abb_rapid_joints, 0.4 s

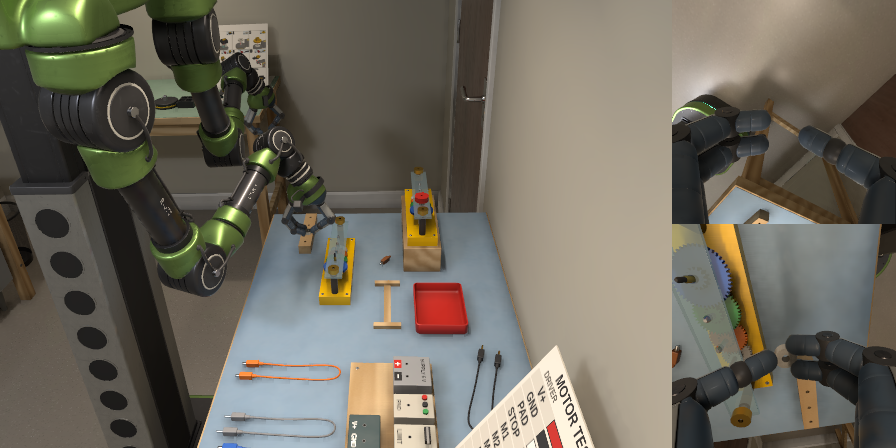R joints -68 13 104 -36 -101 -121, 304 185 111, -5 -1 -100, -100 6 5, 8, tips 0 -14 129, 12 10 130, -12 12 131. L joints 95 22 94 35 -95 127, 100 759 142, 0 0 -100, 85 53 0, 22, tips 0 20 130, 12 -19 130, -12 -19 131. Torso joints 596. Base. Camera 499 -1005 851, -9 85 -51, 100 7 -5
T_ROB_R: MoveAbsJ [-68.3,12.5,103.7,-36.1,-100.8,-120.6], vmax, fine, tool0;
T_ROB_R: g_MoveTo 7.8;
T_ROB_R: Set_thumb [0.0,-13.8,128.5];
T_ROB_R: Set_index [11.5,10.0,130.5];
T_ROB_R: Set_middle [-11.5,12.1,130.5];
T_ROB_L: MoveAbsJ [94.7,22.4,94.3,35.1,-94.8,127.2], vmax, fine, tool0;
T_ROB_L: g_MoveTo 21.9;
T_ROB_L: Set_thumb [0.0,20.2,129.6];
T_ROB_L: Set_index [11.5,-18.6,130.2];
T_ROB_L: Set_middle [-11.5,-19.0,130.6];
Set_torso [596.4];
Set_base [0.0,0.0,0.0];

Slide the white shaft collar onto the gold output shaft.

T_ROB_R: MoveAbsJ [-64.4,11.3,105.9,-34.1,-99.6,-124.4], vmax, fine, tool0;
T_ROB_R: g_MoveTo 0.0;
T_ROB_R: Set_thumb [0.0,-10.8,127.4];
T_ROB_R: Set_index [11.5,7.5,128.9];
T_ROB_R: Set_middle [-11.5,9.5,128.9];
T_ROB_L: g_MoveTo 22.2;
T_ROB_L: Set_thumb [0.0,20.3,129.5];
T_ROB_L: Set_index [11.5,-18.7,130.2];
T_ROB_L: Set_middle [-11.5,-19.1,130.5];
